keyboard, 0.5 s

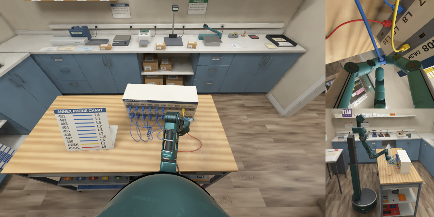R 153 661 451, 46 57 68, -1 -77 64, 13, tips 0 -9 153, 18 10 154, -14 8 153. Base. Head 0 50. Camera 828, 0 77 64, 100 0 0

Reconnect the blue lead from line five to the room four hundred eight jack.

> a21 r16 w13 k1 q17 l4 x13
